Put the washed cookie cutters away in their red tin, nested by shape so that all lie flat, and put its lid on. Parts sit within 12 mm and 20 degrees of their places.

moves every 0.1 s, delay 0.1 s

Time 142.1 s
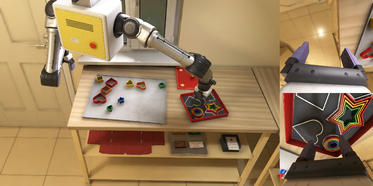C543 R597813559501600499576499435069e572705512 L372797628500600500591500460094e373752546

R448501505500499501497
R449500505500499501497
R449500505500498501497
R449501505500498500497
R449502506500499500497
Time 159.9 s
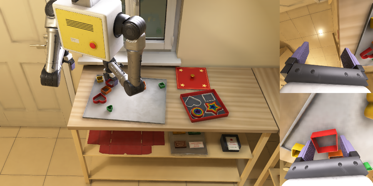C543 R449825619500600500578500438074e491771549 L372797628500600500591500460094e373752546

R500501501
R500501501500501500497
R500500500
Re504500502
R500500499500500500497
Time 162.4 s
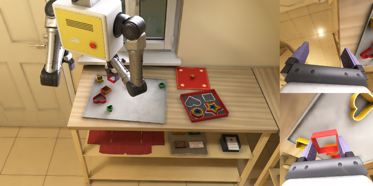C543 R456813617499600500580501440062e497771547 L372796628500600500591500460094e373751546

R550500488499492500500
R552500488499492500500e547489485
R553500488500492500500
R552500488500492500500
R551500487500492500500
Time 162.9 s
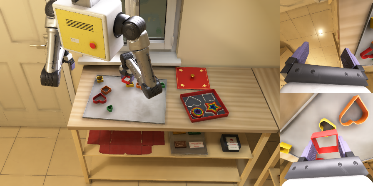C543 R482812611500600500588500452062e520766539 L372797628500600500591500460094e373752546

R551499488500493500500
R552499488500493500500
R551499489500492500500
R551500490500492499500
R551501491500492499500
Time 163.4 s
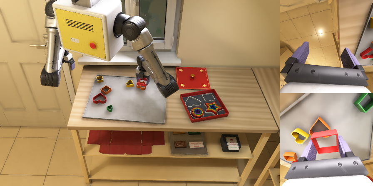C543 R509812605500600500594500465062e541754530 L372797628500600500591500460094e373752546

R552500490500492500500
R553499490500493500500
R552499490500493500500
R551500490500492500500
R552500490500492500500
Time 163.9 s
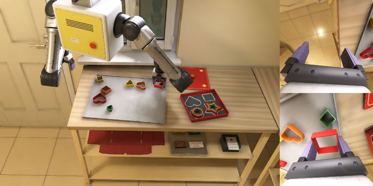C543 R537812600500600500598500479062e557739525 L372797628500600500591500460094e373752546

R552500490500492500500
R552500490500492500500
R551501490500492500500
R551501489500492499500
R551500489500493499500
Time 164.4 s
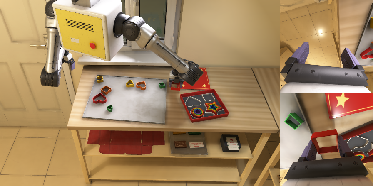C543 R565812594500600500600500494062e568725523 L372797628500600500591500460094e373752546

R551500489500493500500
R551500489500492500500
R551500488500492500500
R550500488500492500500
R548500489500493499500
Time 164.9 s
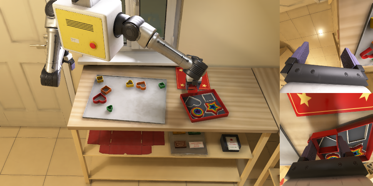C543 R592812588500600500600500508062e572718525 L372797628500600500591500460094e373752546

R544502491500493499500
R538506492500494500500
R532510493500495500500
R523514494500496499500
R515517496
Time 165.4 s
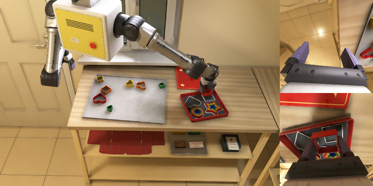C543 R614814583499600500598500520062e572721531 L372797628500600500591500460094e373752546

R507515499499499500500
R503512500
R501507501
R500504501500500499500
R500502501
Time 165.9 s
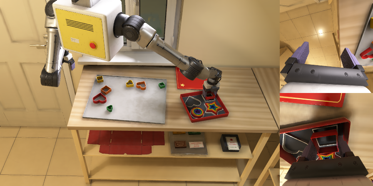C543 R619821582499600500597501522062e570728537 L372797628500600500591500460094e373752546

hold
hold
hold
R501501500
R501503500
R501505500
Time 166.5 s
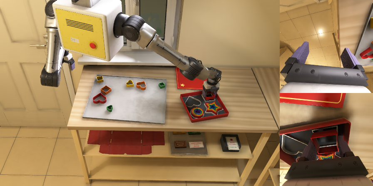C543 R619822582500600500597500522062e570728537 L372797628500600500591500460094e373752546

R500506500500499500500
R500506499
R500506500
R500505500
R500505500
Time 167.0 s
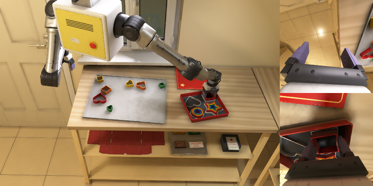C543 R619825582500600500597500523062e569730539 L372797628500600500591500460094e373752546

R500504500
R500503500
R500500500
hold
hold
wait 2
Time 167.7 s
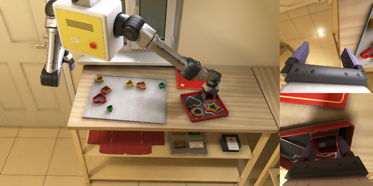C543 R619826582500600500597500523062e568731540 L372797628500600500591500460094e373752546

hold
R500500500500500500510
hold
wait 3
R500497500
R500492500
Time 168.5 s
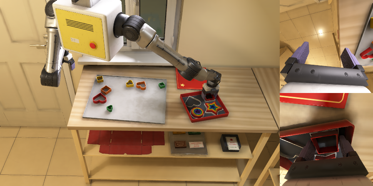C543 R619826582500600500597500523072e568731540 L372797628500600500591500460094e373752546

R499484500
R497477500
R488475501500502500500
R474477502500505500500
R460485503500506501500
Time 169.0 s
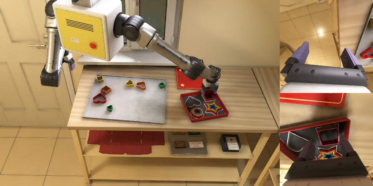C543 R616816583501600500598499521072e571724533 L372797628500600500591500460094e373752546

R452494504500507501497
R448500505500508501500
R447501506500508501500
R447500505500508500497
R447500505500508500497
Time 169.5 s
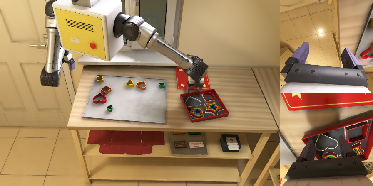C543 R590813585500600499600500507068e572717524 L372797628500600500591500460094e373752546

R447500505500508501497
R447500506501508501500
R447500506500508500500
R446501506500508500500
R447501507500508501500
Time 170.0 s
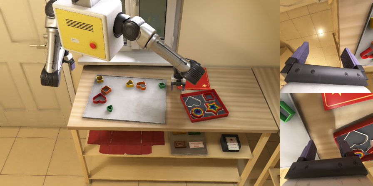C543 R561813588501600500600499493065e568721520 L372797628500600500591500460094e373752546

R448501505500508501500
R448500504500508500500
R447500505500508500500
R448500506500508500500
R447501506500508500500
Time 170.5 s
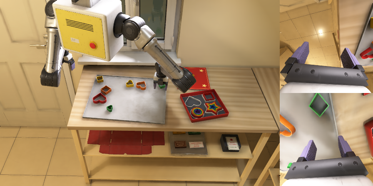C543 R533813591500600500597500478065e558734519 L372797628500600500591500460094e373752546

R447501506500508500500
R446501506500508500500
R446500505500508500500
R446500503500508501500
R447500503500508501500
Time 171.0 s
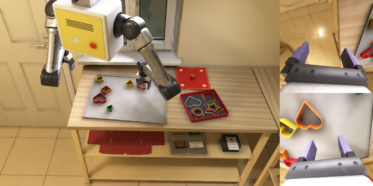C543 R505813594500600500593500463065e540751521 L372797628500600500591500460094e373752546

R447500505500508500500
R446501506500508500500
R448501506500508500500
R448500504500507500500
R447499504500507500500
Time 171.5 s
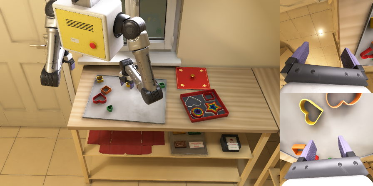C543 R477814597500600500586500450065e517763524 L372797628500600500591500460094e373752546

R448500504500508500500e458510509
R451501504500508500500
R457502504500506500500
R462503504500505500500
R468506504500505500500
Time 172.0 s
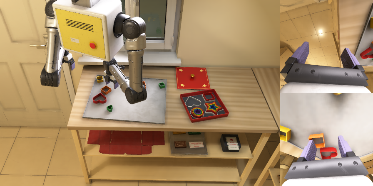C543 R451814599500600500579499439065e495768529 L372797628500600500591500460094e373752546

R475508503500504501500
R483508502500503501500
R490508501
R495507500
R498505500
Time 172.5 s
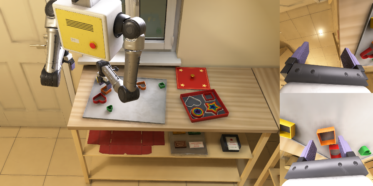C543 R441818600500600500576500435065e484768531 L372797628500600500591500460094e373752546

hold
R500501500
hold
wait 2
R501503499
R501505498
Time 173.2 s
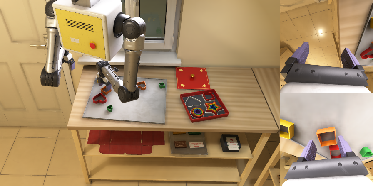C543 R440819600500600500576500435065e484768531 L372797628500600500591500460094e373752546

R501508498
R501509498
R501509499
R501507500
R501505501
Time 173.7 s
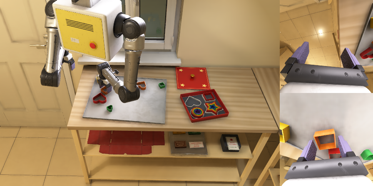C543 R441824599500600500576500435065e485768531 L372797628500600500591500460094e373752546

R500503501
R500502500
hold
hold
R500500500500500500497
Re503501502
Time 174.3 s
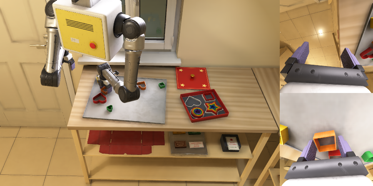C543 R441825599500600500576500435065e485768531 L372797628500600500591500460094e373752546

hold
hold
hold
R500500500500500500497
R500500500
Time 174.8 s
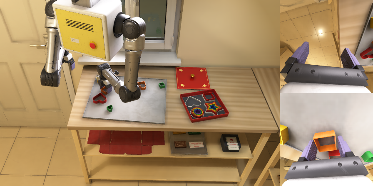C543 R441825599500600500576500435059e486768532 L372797628500600500591500460094e373752546

R500500500500500500497
hold
R500500500500500500497
hold
R500500500500500500497
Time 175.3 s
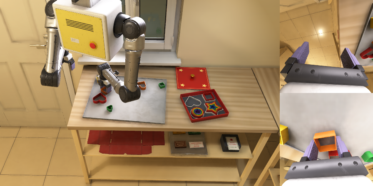C543 R441825599500600500576500435053e486768532 L372797628500600500591500460094e373752546

hold
hold
R500500500500500500497
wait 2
R500495499
R501489499
R502481499
R505475500
R517475499500498500500
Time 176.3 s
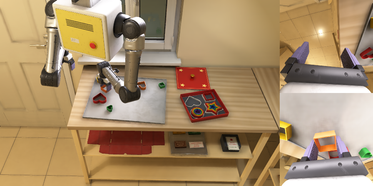C543 R442819599500600500576500435053e486768530 L372797628500600500591500460094e373752546

R531480497500495500500
R544488495500493499500e538498493
R550495494500492499500
R552499494500492500500
R553500494500492500500
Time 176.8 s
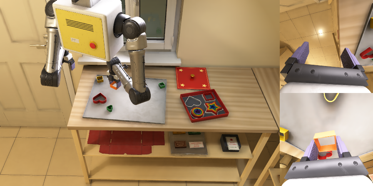C543 R461812597500600500582500443053e500767527 L372796628500600500591500460094e373752546

R553500495500492500500
R553501496500492500500
R553501496500492500500e547482495
R554501495500492499500e547479495
R553500495500492499500e544477494
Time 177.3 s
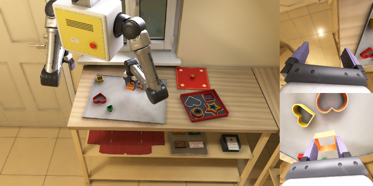C543 R490812594500600500590500456053e524759522 L372796628500600500591500460094e373752546

R551500494500492500500
R552500495500492500500
R553500495500493500500
R553500495500493500500
R553501495500492500500
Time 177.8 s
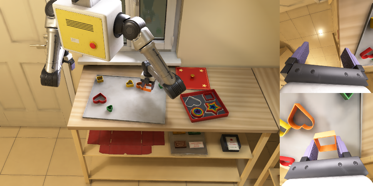C543 R518812591500600500595500469053e546745518 L372797628500600500591500460094e373752546

R553501495500492500500
R554500495500492500500
R554499495500492500500
R554499495500492500500
R553500496500492500500
